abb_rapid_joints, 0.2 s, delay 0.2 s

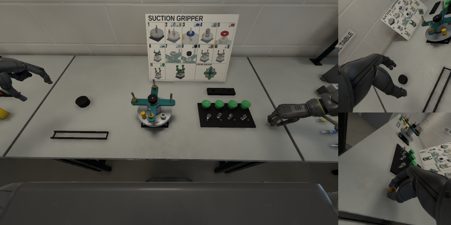R joints 84 94 -102 95 128 -67 -88, 366 -448 27, 0 0 -100, 26 96 0, 11, tips 13 25 105, 20 48 106, 5 50 106, -8 34 53, -18 33 48. L joints 125 102 -99 121 100 -78 -4, 381 398 222, 0 0 -100, -91 42 0, 64, tips 12 -1 105, 20 -78 105, 5 -78 105, -9 -34 56, -18 -33 50. Torso joints 687. Base. Head 0 57. Camera 122 0 494, 54 0 -84, 0 -100 0
T_ROB_R: MoveAbsJ [84.4,94.5,-101.7,95.1,127.7,-66.7,-87.9], vmax, fine, tool0;
T_ROB_R: g_MoveTo 11.4;
T_ROB_R: Set_thumb [13.0,24.8,104.6];
T_ROB_R: Set_index [20.1,47.6,105.6];
T_ROB_R: Set_middle [4.9,49.9,106.0];
T_ROB_R: Set_ring [-8.4,33.5,52.7];
T_ROB_R: Set_little [-17.5,32.7,47.6];
T_ROB_L: MoveAbsJ [124.8,102.5,-99.0,120.9,99.8,-78.3,-4.1], vmax, fine, tool0;
T_ROB_L: g_MoveTo 64.1;
T_ROB_L: Set_thumb [12.4,-1.2,104.6];
T_ROB_L: Set_index [19.5,-77.9,105.3];
T_ROB_L: Set_middle [4.9,-77.8,105.4];
T_ROB_L: Set_ring [-8.6,-34.1,55.5];
T_ROB_L: Set_little [-18.0,-32.6,49.9];
Set_torso [687.3];
Set_base [0.0,0.0,0.0];
Set_head [0.1,57.2];

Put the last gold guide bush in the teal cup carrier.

T_ROB_R: MoveAbsJ [86.4,93.8,-95.0,111.1,121.2,-64.3,-67.6], vmax, fine, tool0;
T_ROB_R: g_MoveTo 0.0;
T_ROB_R: Set_thumb [12.0,32.8,102.6];
T_ROB_R: Set_index [19.5,44.9,104.7];
T_ROB_R: Set_middle [4.8,43.9,104.0];
T_ROB_R: Set_ring [-8.3,34.5,50.4];
T_ROB_R: Set_little [-17.6,33.7,45.3];
T_ROB_L: MoveAbsJ [124.8,102.4,-99.0,120.8,99.7,-78.3,-4.1], vmax, fine, tool0;
T_ROB_L: g_MoveTo 64.6;
T_ROB_L: Set_thumb [12.4,-0.8,104.6];
T_ROB_L: Set_index [19.5,-78.3,105.3];
T_ROB_L: Set_middle [4.9,-77.6,105.4];
T_ROB_L: Set_ring [-8.6,-34.1,55.6];
T_ROB_L: Set_little [-17.8,-32.5,49.9];
Set_base [0.0,-0.1,0.0];
